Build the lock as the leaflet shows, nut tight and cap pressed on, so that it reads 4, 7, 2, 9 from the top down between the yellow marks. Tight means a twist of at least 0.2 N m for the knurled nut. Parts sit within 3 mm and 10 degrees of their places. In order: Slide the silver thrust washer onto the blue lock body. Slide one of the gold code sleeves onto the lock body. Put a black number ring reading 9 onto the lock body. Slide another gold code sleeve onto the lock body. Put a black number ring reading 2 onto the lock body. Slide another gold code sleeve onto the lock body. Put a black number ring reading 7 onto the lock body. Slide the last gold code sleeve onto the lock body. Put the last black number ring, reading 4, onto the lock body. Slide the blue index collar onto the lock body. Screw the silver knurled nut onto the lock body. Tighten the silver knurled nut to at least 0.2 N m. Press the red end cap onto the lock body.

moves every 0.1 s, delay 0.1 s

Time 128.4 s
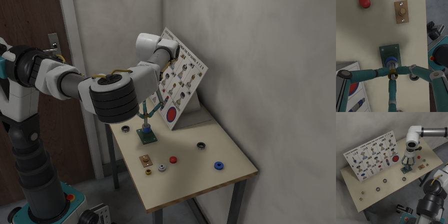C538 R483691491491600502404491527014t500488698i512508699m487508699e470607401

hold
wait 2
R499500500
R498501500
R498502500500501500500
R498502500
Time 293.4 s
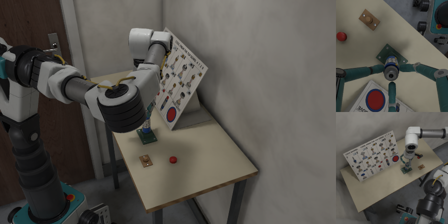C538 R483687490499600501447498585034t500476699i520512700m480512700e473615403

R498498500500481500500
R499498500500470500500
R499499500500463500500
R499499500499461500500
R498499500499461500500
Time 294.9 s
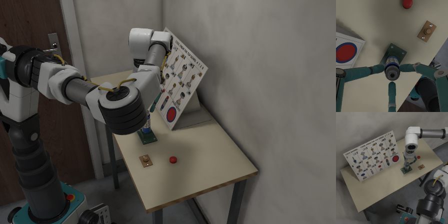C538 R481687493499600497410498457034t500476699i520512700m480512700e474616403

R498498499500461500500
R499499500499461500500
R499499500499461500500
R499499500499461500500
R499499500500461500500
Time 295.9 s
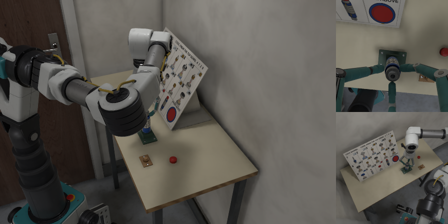C538 R479687492503600497504497400034t500476699i520512700m480512700e474617402

R498499500499461500500
R499499501500467500500
R499499501500480500500
hold
hold
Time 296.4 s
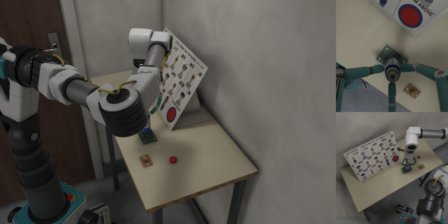C538 R478687491503600498551497414034t500476699i520512700m480512700e474618402

hold
R498498499
hold
hold
hold
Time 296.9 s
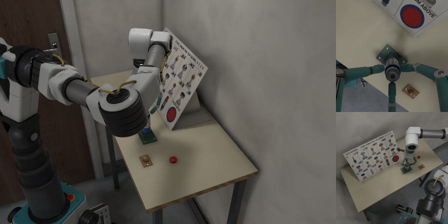C538 R478687491504600498553497415034t500476699i520512700m480512700e474618402

Rt500502500i497498500m503498500
Rt500504500i495497500m505497500
Rt500504500i495497500
Rt500504501i495497500m505497500
Rt500504500i499500499m500500499
Rt500505500m500500499
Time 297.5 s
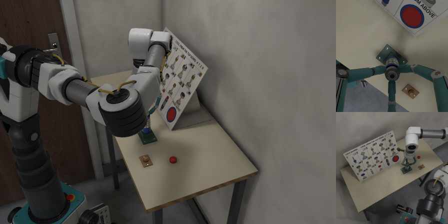C538 R478687491504600498553497415025t500482700i517509700m484509700e474618402

Rt500503499i494497498m506497498
Rt500506498i488493497m512493497
Rt500508497i486492496m513492496
hold
hold
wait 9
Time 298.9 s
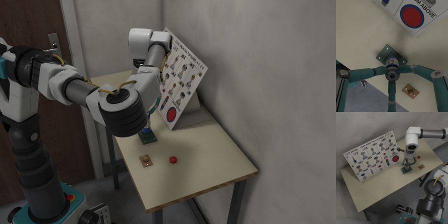C538 R478687491504600498553496415022t500483699i516509700m484509700e474618402

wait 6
R499499500500503500500
R499499500500509500500
R499499500500515500500
R498499501500519500500
R498499501501520500500
R498499500501520500500
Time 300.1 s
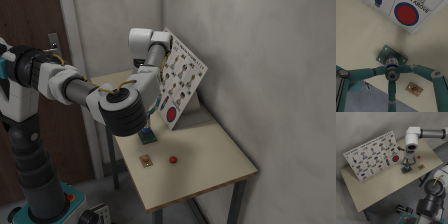C538 R478687492503600498538497407022t500484699i516509700m485509700e474617402

R498499500500520500500
R498499500500519500500
R498499500500519500500
R498498500500519499500
R498498500500520499500
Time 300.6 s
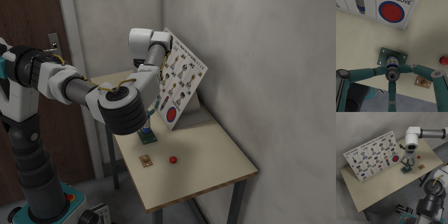C538 R478687492502600497513497401022t500483699i516509700m485509700e474616402

R498499501500520500500
R498499500501520500500
R498499500501520500500
R498499500500519500500
R498499500500519500500
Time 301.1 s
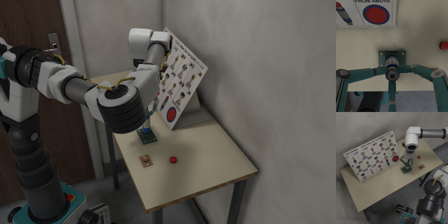C538 R479687493502600497483498401022t500483699i516508700m485509700e473615402

R499499501500519500500
R499498500500520500500i486495496m511492496
R498499500500516500500
R498499500500510500500
hold
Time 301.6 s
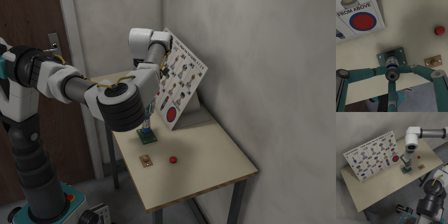C538 R480687493501600497455497411022t500483699i516509700m484509700e473614402

hold
hold
R498499500500503499500
R498499500500517499500
R499499501501533500500
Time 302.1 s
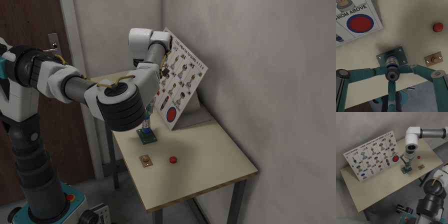C538 R480687493501600496448498414022t500483699i516509700m484509700e473613403

R499499501501544500500
R499499501501549500500
R498499500501551499500
R498498500500551499500
R498498500500551500500i487493496
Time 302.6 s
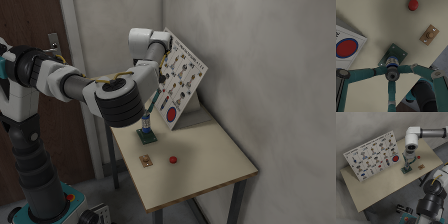C538 R481687493499600497405499467022t500483699i516509700m484509700e472610403

R499499501501551500500
R499499500501552500500
R499499500501552500500
R498499500501551500500
R499499501501551499500
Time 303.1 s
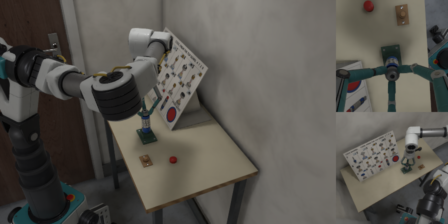C538 R483687491498600500409498541022t500483699i516508700m484509700e471605403

R498499500500551499500
R498498500500551500500
R498499500501549500500
R499499500501535500500
hold
